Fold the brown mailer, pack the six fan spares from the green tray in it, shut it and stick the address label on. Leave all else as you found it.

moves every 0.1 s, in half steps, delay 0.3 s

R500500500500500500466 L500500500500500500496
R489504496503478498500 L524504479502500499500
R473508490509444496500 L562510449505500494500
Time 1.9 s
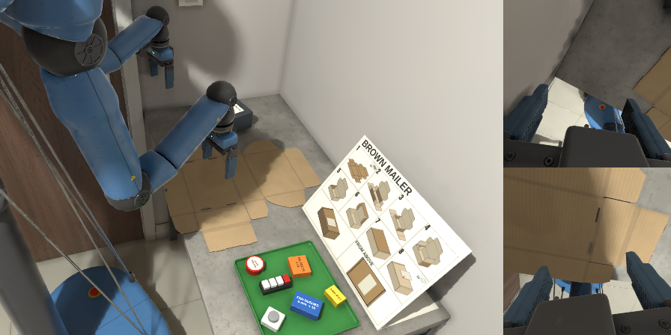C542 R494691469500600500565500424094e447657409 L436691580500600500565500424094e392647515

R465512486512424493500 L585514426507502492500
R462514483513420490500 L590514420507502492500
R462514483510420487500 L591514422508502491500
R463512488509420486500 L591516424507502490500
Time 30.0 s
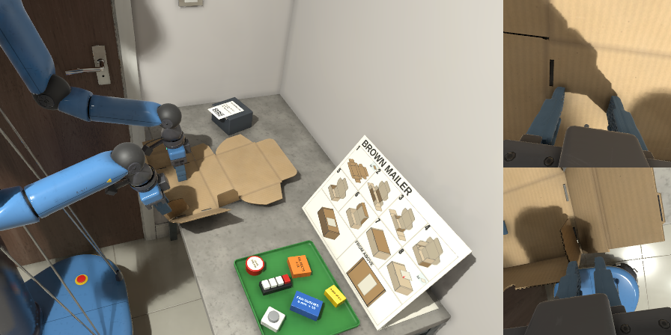C542 R462706447524595518536509407035e385657387 L462729500511599504534500406055e377656495

R533558567489500517500
R518590538495500511500
R507598514
R502586504
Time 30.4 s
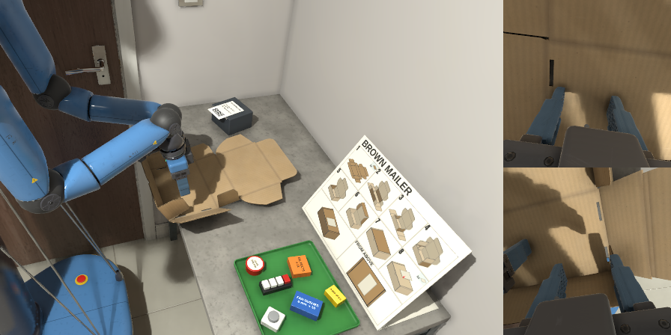C542 R470711466511599504536500407056e407656407 L462729500510599503534500406055e377656495

R500562500
R500540500
R501522498
hold
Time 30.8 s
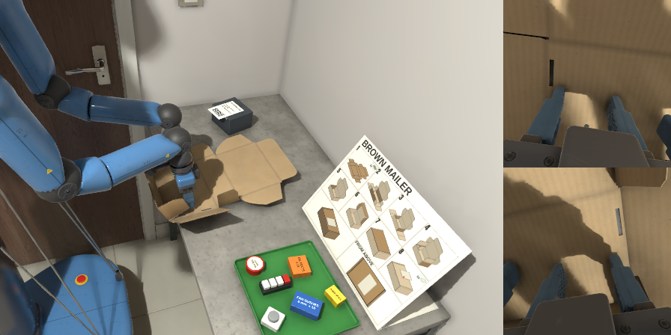C542 R471729468509600504537500407056e411655411 L462729500511599504534500406055e377656495

R501522498
hold
L494512501
L498476506499496502500
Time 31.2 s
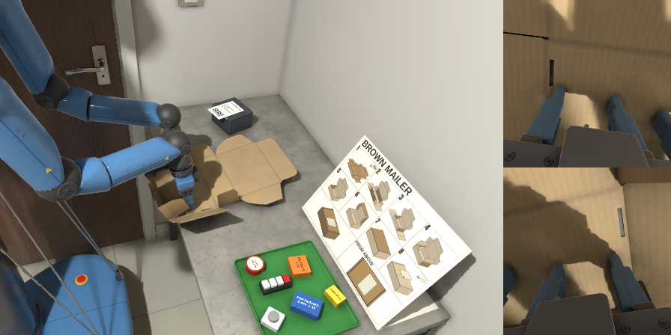C542 R471729468509600504537500407056e411655411 L462729500511599504534500406055e377655495

L505434515499492502505
L521414535496492500500
L528426553488492500500
L535458572482496498500
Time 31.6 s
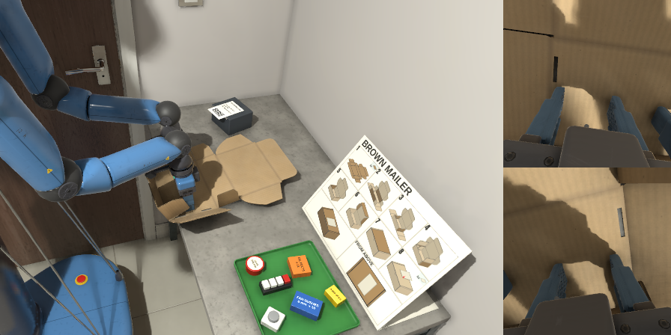C542 R471729468509600504537500407056e411655411 L461722501511599504536500407056e376656496

L539488587481498497500
L538504593479500496500
L536510592477502495500
L533530578481500497500
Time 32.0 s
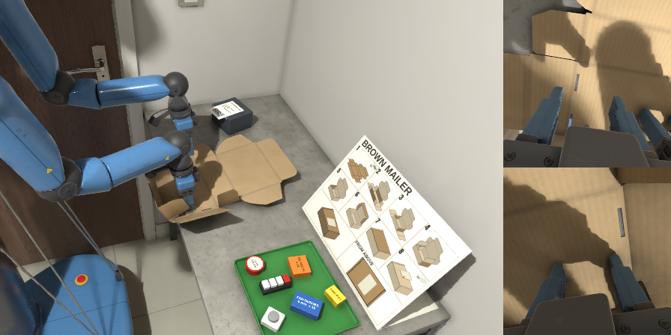C542 R471729468509600504537500407056e411655411 L468711516513599492540488409060e383654501

L526552559485500497500
L517568530
L509568504
L508544488
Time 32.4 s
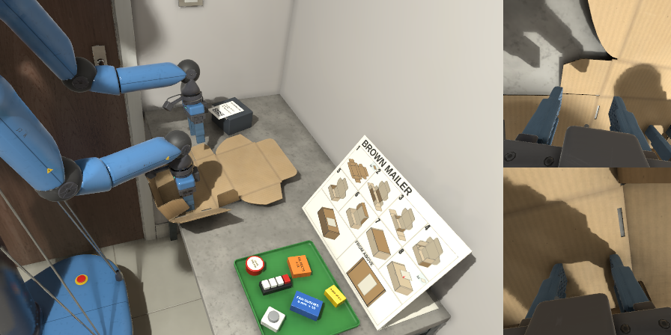C542 R471729468509600504537500407056e411655411 L474717533515596477538473412060e395648513

L511516483
L509504487
L505500492
L503482492
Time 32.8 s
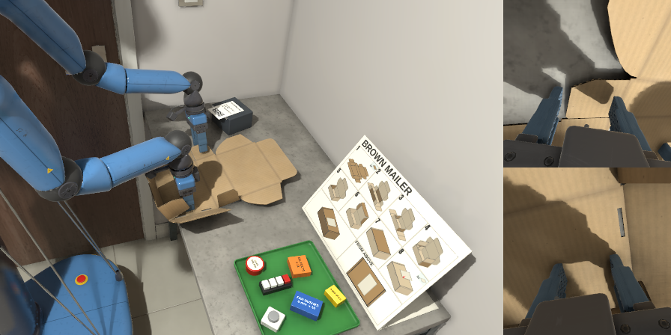C542 R471729468509600504537500407056e411655411 L476727531516596477538472412060e398646514

L503464485500500500495
L506456475503500502500
L509454463508500505484
L515464450515500507500
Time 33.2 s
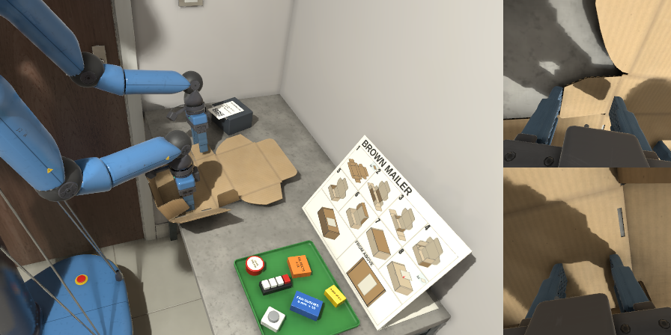C542 R471729468509600503536500407056e411655411 L476722530516596478538473412062e396647512

L520476446518500509488
L526492445520500510500
L529508447522500510486
L527524453516500508500
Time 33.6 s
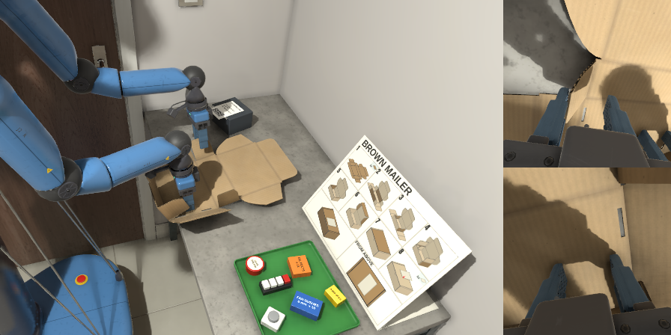C542 R471729468509600504536500407056e411655411 L478714520511599488539485409034e396648506

L527536462511500505489
L522544476
L515546488
L506540494
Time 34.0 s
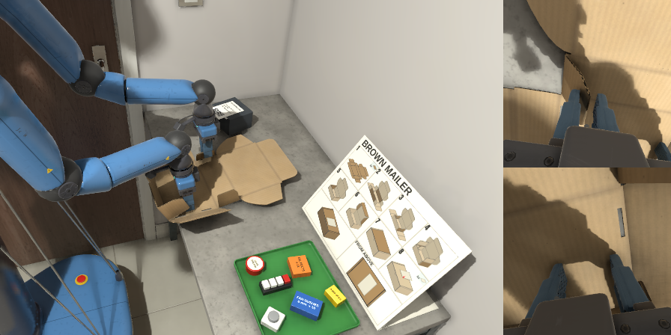C542 R471729468509600504536500407056e411655411 L484718510505600502540500408013e403645500

L502526501
L494496506499500502505
L484464514
L473440530
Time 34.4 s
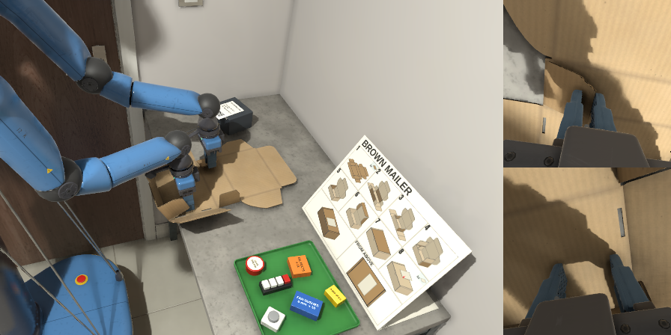C542 R471729468509600504536500407056e411655411 L486723507506600503540500408015e407642499

L464428546497502501540
L449430550494510498540
L431442548492520495540
L410466525500540493540
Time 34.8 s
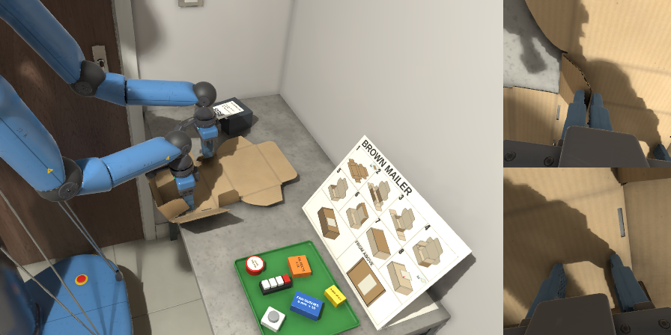C542 R471729468509600504536500407056e411655411 L481711512506600502539499408023e399647501

L392488502510558495540
L383498489517564496540
L383502487517566496540
L383504482517570499500
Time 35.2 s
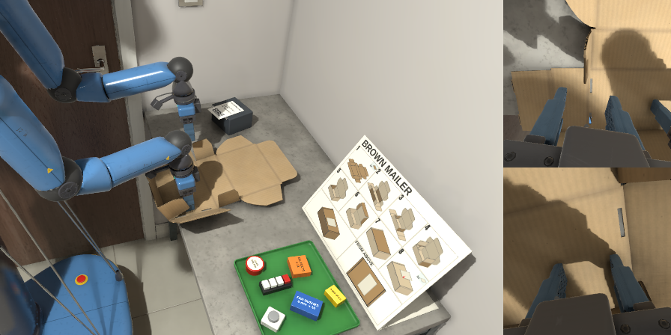C542 R471729468509600504536500407056e411655411 L461702518511599500511499401054e378655500

L385508479518574502500
L388516471514580504500
L390522465512586508500
L392526461512588510500
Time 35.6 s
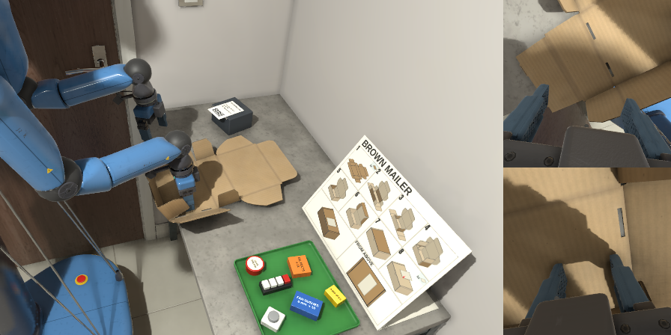C542 R471729468509600504536500407056e411655411 L435703513515599506460512409094e350658493

L401524462510580511500
L441514477505550508500
L483506494
hold
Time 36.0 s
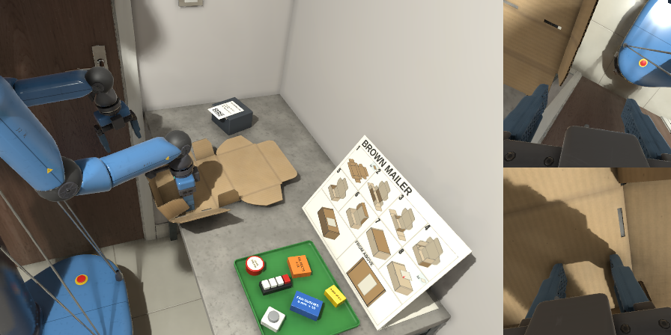C542 R471729468509600504536500407056e411655411 L411707505513599506413515454094e325652490

hold
L505502503500500500500
hold
L506526502
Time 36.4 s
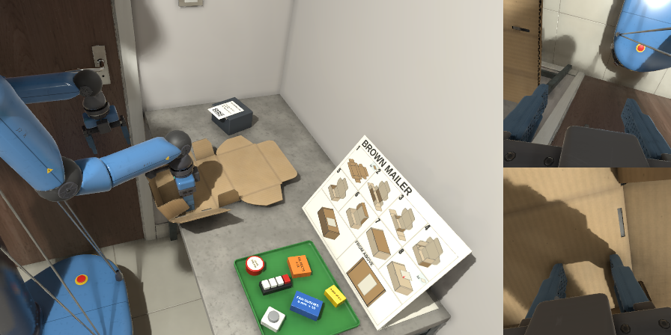C542 R471729468509600504536500407056e411655411 L408708504513599505409514460094e322651490

L512570503
L527586513
L547572523
L563546528
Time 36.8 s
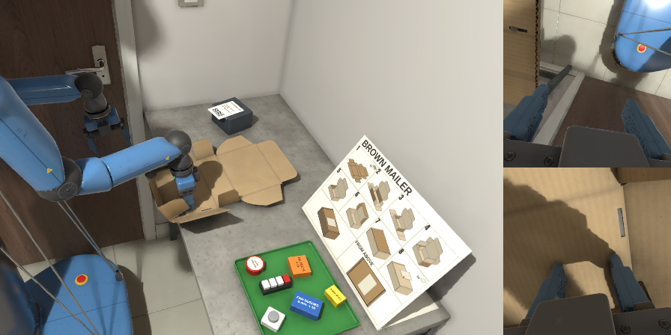C542 R471729468509600504536500407056e411655411 L409715504513599506409514461094e323652490

L570520531
L575512520
L575500498
L567498474
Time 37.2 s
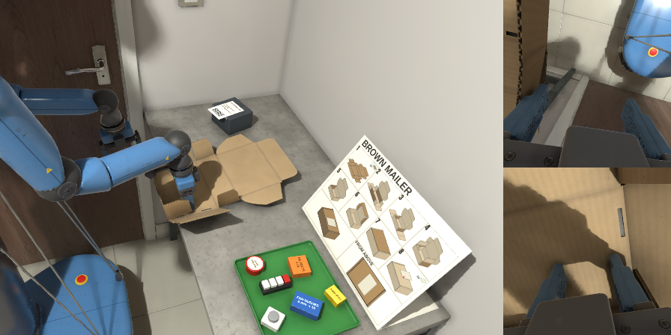C542 R471729468509599504536500407056e411655411 L421726509514599506409515461094e336656491

L558500454
L542500442
L526500434
L516500446500502500460
